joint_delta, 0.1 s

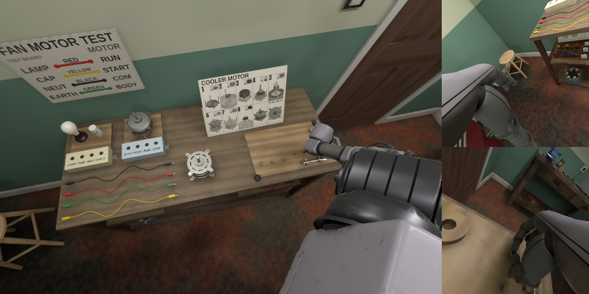R joints -31 40 58 22 -60 139, -11 -694 20, 0 0 -100, -81 -58 0, 0, tips 15 35 108, 21 54 110, 5 43 67, -11 40 59, -27 38 54. L joints -52 49 123 -4 -37 58, 265 414 197, 0 0 -100, -99 -14 0, 96, tips 15 12 123, 26 -105 124, 5 -106 125, -16 -106 122, -40 -102 103. Torso joints 662. Base. Head -57 65. Camera 193 -51 953, 23 -35 -91, -84 -54 0

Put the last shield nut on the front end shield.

R497502505501497502501t501506498i499493496m500500497r500501498l500501498 L500501500500500501500t500500500i500500500m500500500 B500500500
